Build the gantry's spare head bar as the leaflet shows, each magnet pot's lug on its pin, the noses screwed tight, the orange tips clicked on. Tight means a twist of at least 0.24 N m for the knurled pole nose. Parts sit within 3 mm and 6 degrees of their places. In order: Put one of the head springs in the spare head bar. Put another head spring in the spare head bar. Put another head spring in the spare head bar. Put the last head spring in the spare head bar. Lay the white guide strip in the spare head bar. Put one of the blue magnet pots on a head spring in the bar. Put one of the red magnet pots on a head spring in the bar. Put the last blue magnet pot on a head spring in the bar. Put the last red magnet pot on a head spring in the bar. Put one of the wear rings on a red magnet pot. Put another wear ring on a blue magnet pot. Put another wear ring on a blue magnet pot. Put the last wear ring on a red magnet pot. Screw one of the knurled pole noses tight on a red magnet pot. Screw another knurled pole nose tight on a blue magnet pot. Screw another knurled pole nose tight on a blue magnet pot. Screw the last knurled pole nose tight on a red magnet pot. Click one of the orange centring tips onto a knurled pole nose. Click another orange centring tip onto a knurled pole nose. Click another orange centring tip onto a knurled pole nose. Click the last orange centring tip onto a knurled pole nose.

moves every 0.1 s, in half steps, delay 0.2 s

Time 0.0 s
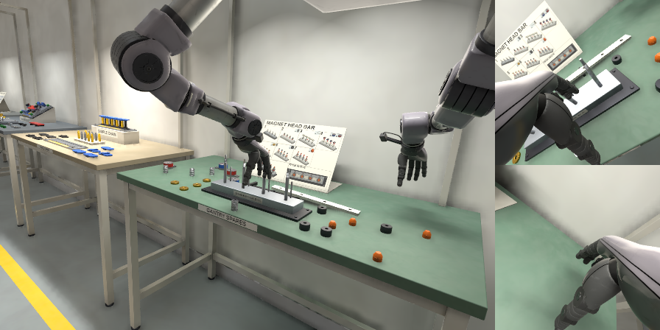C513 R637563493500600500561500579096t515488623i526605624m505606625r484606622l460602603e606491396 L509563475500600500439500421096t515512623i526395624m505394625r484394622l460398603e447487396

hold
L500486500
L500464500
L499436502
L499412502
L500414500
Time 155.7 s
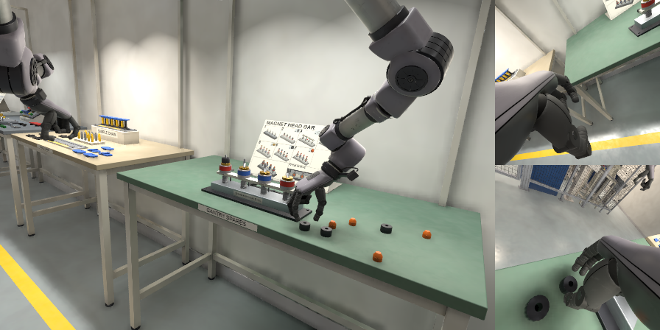C513 R546586451500600500400500500036t515522625i523571626m505573625r489540566l473538559e575484394 L349543486500600500465500406026t516482609i523425610m505457574r489460566l473462559e382493397

Rt500504500i500497499m500495500
Rt500506498i500495498m500498499r500500499
Rt501506498m500499499r500500497l500500497
R500496500t500503499i500497500m500501500
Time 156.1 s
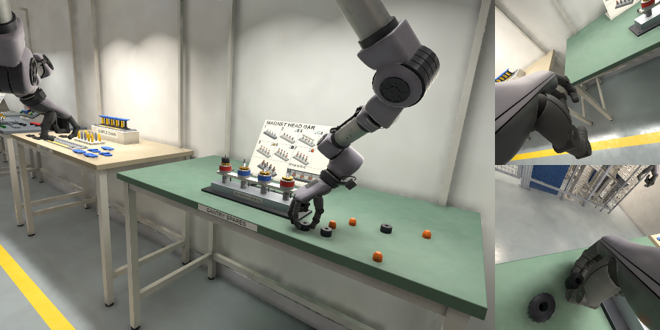C513 R546590451500600500400500500026t515526625i522567625m505568625r489540566l473538559e572487395 L349543486500600500465500406026t516482609i523425610m505457574r489460566l473462559e382493397

R500478500500498500500t501505499i500497500m500499500r500500497
R502452501500496500500t501508498i500495499m500497499r500500497l500500498
R501416506500488500500l500500498
R497388508500482500500t501509498i499493498m500496499r500500497l500500498
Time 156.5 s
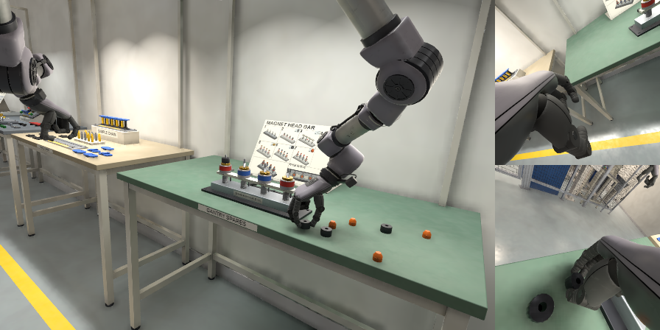C513 R546585451500600500400500498026t515527624i522566626m505569625r489540562l473538556e576484394 L349543486500600500465500406026t516482609i523425610m505457574r489460566l473462559e382493397

R491370515500478500500t501509498i499492498l500501498
R482370522499478502500t501511498m500496499r500501497l500501498
R470376538499478502500m500495498l500501498
R458386552499478502500t501512497r500501498l500501498
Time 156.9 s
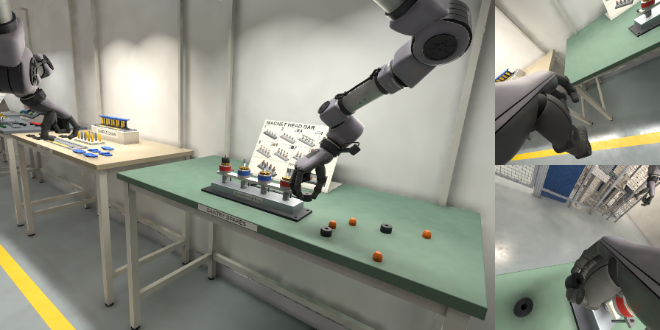C513 R544561454501600500401501485025t515527624i522565625m505568625r488541559l473538553e591459405 L349543486500600500465500406026t516482609i523425610m505457574r489460566l473462559e382493397

R446418568499480502500t501510498m500497499r500501498
R439448580499480502500t501507499i500495499m500499500l500501499
R430474591499482502500t501505499i500496499
R427488603500480500500t501504499r500500501l500500501
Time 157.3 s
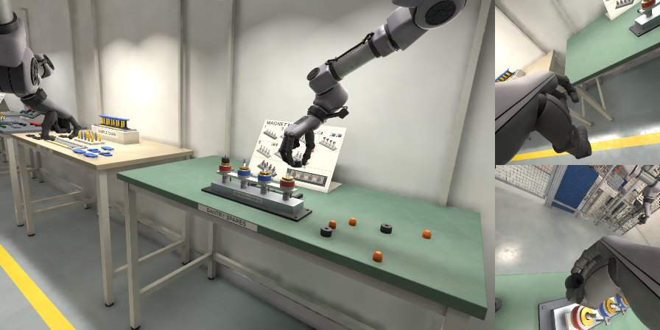C513 R534543466500600500405500470025t515527624i522565625m505568625r488542556l472539551e591455416 L349543486500600500465500406026t516482609i523425610m505457574r489460566l473462559e382493397

R421496609500480500500t501503499i500497499m500500499r500500503l500499502
R416498608500478500500r500499504l500499503
R414498609501478498500l500499503
R413500611501478498500t500508498i500495499m500498500
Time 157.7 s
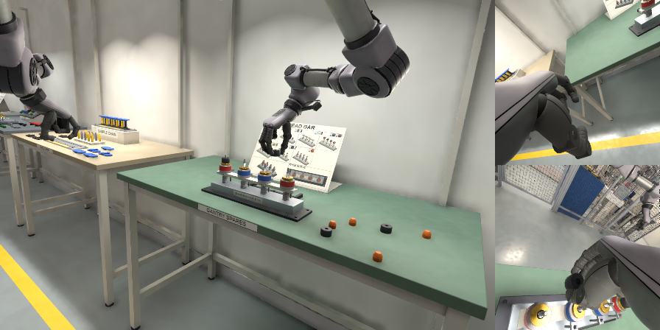C513 R519541487499600500410499457026t515526624i522566625m505568624r488542559l473539553e562489424 L349543486500600500465500406026t516482609i523425610m505457574r489460566l473462559e382493397

R417512604501478498500t501512497i499493498m500495499r500500499l500500499
R428526589501480498500t501516496i499491498m500494499r500501498
R447536563499482497500t502515496m500494498l500501498
R467538534499488497500t502513497r500501498l500501498
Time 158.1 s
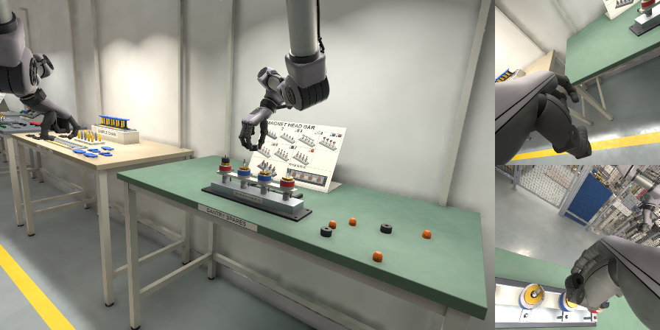C513 R503543508499600500417499444024t515527624i522565625m505567625r488541559l473539554e529492446 L349543486500600501465500406026t516482609i523425610m505457574r489460566l473462559e382493397

R486528510501494498500t502511497i499493498m500495498r500501498
R496516500t501509498i500494498m500497499l500501498
Rt501508498
Rt501507499i500495499m500498500
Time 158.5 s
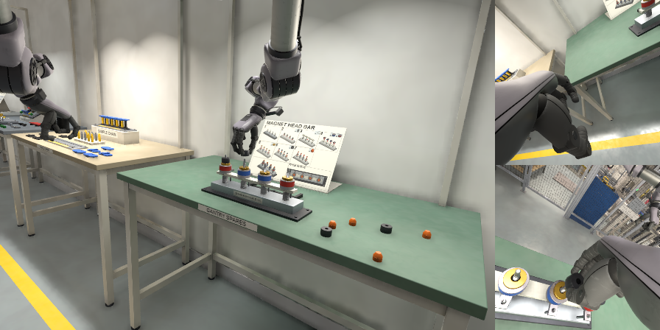C513 R499549512500600499420500440024t515527624i522565625m505567624r488543556l472540551e519488452 L349543486500600500465500406026t516482609i523425610m505457574r489460566l473462559e382493397

Rm500498499
R500504500t501508498m500497499
R502510501t500507498m500498499
R502516501t500505499i500496499r500500501l500500501
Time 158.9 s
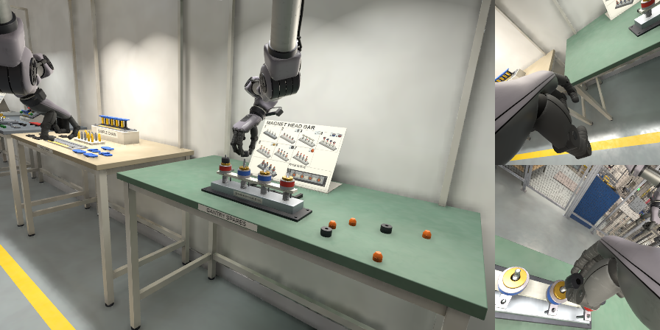C513 R499549512500600500420500440025t515526624i522565626m505567625r488543556l472540551e519488452 L349543486500600500465500406026t516482609i523425610m505457574r489460566l473462559e382493397

R500520500t500504499i500497499r500499502l500499502
R498522499500506500500t501506499i500496499
R498520499500514500500
R500520500501536498500t501508498
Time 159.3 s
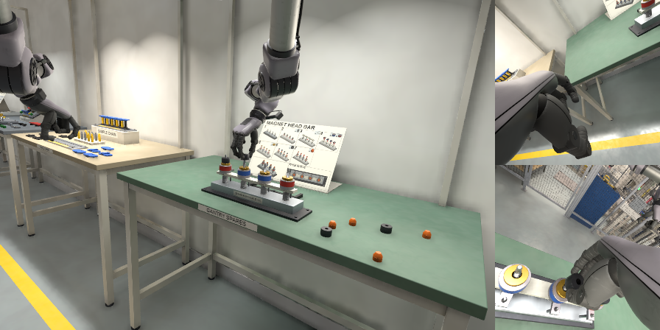C513 R499553512500600500419500441025t515526624i522565626m505567625r488542558l472539552e518487453 L349543486500600500465500406026t516482609i523425610m505457574r489460566l473462559e382493397

R501518498503560499500r500500499
R501516498502566501500t500503500i500498500m500499500
R501512498501556503500t500499500i500499500m500499500r500500501
R500506500499536502500i500500499m500501500r500500501
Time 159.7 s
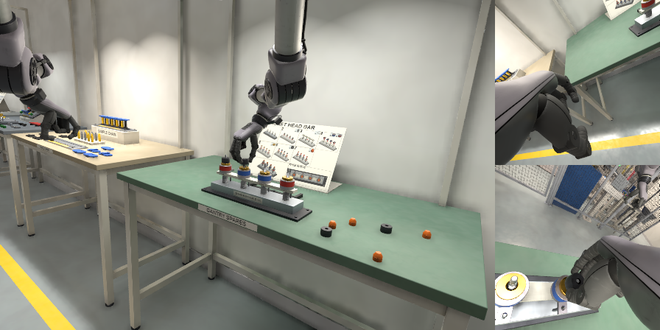C513 R499557512501600500404501471025t515527624i522566626m505568625r488542557l472539553e525493444 L349543486500600500465500406026t516482609i523425610m505457574r489460566l473462559e382493397

R500502500500516500500t500499500i500501500
Rt500499500m500501500
Rt500498500i500502500m500502500
Rt500497500i500503500m500503500
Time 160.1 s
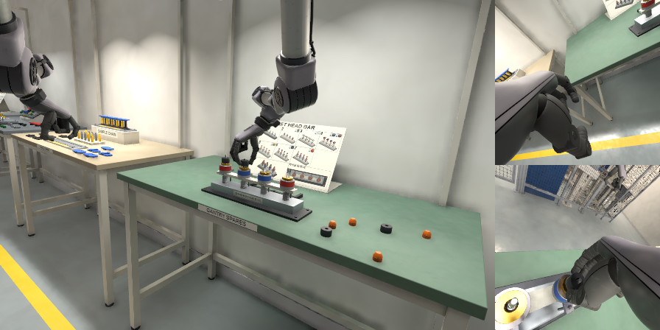C513 R499558512500600500401500487029t514524624i522567626m505570625r488542558l472539553e528495440 L349543486500600500465500406026t516482609i523425610m505457574r489460566l473462559e382493397

R498500499m500502500
R486496489i500503500r500499502l500499502
R473492476m500499500r500499504l500499504
R467494473r500499505l500499504
R470498479t502505500l500499503
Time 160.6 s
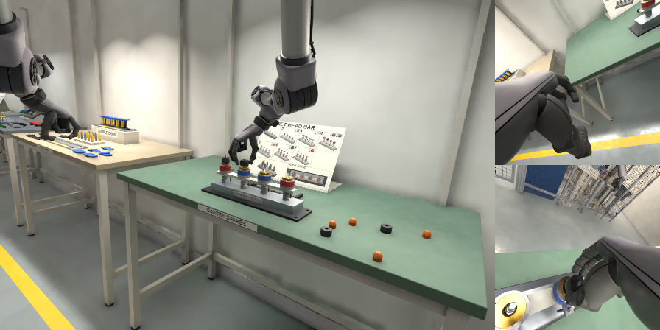C513 R497557510501600500401501487038t514518625i523571626m505572625r488541560l473538554e528497438 L349543486500600500465500406026t516482609i523425610m505457574r489460566l473462559e382493397

R471500494t501508499
R471500505t500509499l500500501
R472498518t499509499
R479498530t497508499
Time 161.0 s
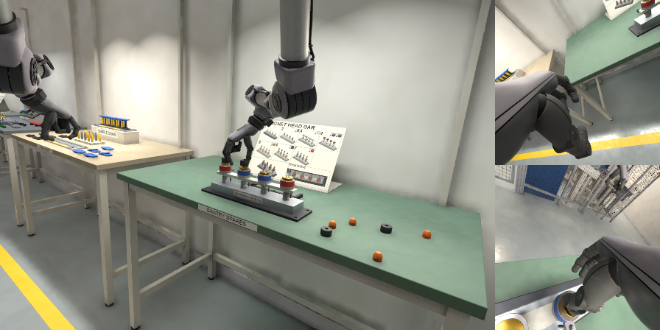C513 R492557507501600499401501487037t518519625i523571626m505571625r489541564l473538557e525499436 L349543486500600500465500406026t516482609i523425610m505457574r489460566l473462559e382493397

R488496538
R502496539t493500500
R516500531t494495501
R524502522t495493501
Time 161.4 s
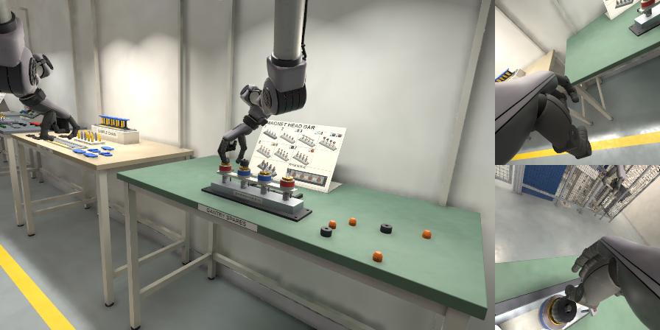C513 R488557513500600499401500487025t517531623i523571626m505571625r489541564l473538558e521496441 L348543486500600500465500406026t516482609i523425610m505457574r489460566l473462559e382493397

R530502509t497491501
R533502497t499489501
R529502483t501488502
R522504472t503489502
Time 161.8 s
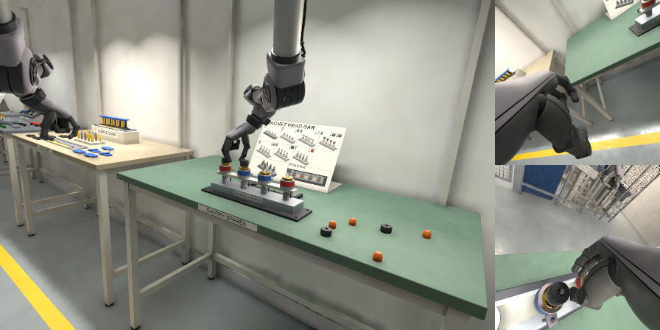C513 R493557516500600500401500487028t510528623i523571626m505571625r489541564l473538558e523494444 L349543486500600501465501406026t516482609i523425610m505457574r489460566l473462559e382493397

R512504462t506493501
R500504462t508499501
R487502471t508504500
R478502479t506507500
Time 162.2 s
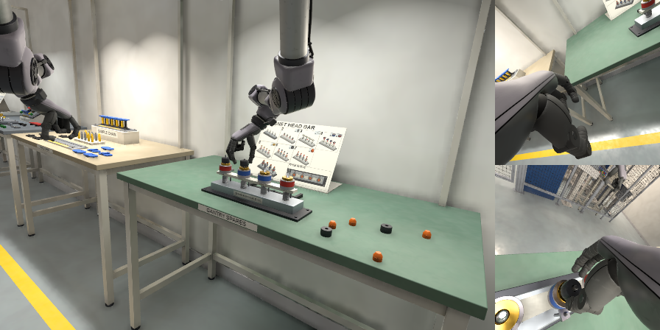C513 R496557510501600500401501487043t512513625i523571626m505571625r489541564l473538558e527497438 L349543486500600500465500406026t516482609i523425610m505457574r489460566l473462559e382493397

R474500493t503508499
R472500504t500508499
R478500517t499507499
R482500529t497506499
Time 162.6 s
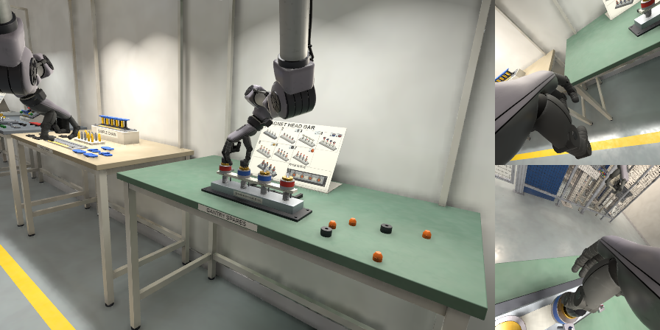C513 R491558507501600499401500487036t520520625i523571626m505571625r489541564l473538558e525499436 L349543486500600500465500406026t516482609i523425610m505457574r489460566l473462559e382493397

R492498535
R504498540t494499500
R518498532t492495501
R527500521t492491502
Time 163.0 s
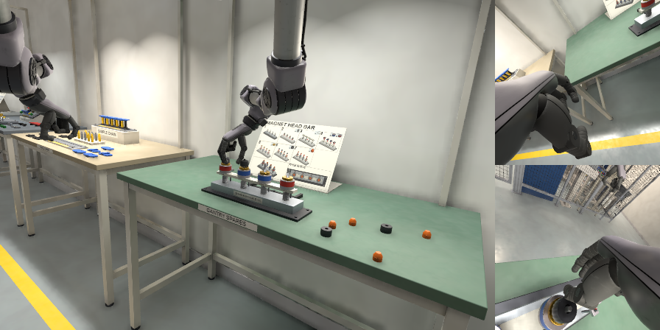C513 R488557513500600499401500487025t520531623i523571626m505571625r489541564l473538558e521496441 L348543486500600500465500406026t516482609i523425610m505457574r489460566l473462559e382493397

R531502507t494489502
R533502497t497488502
R530504481t500488502
R524504473t502491501
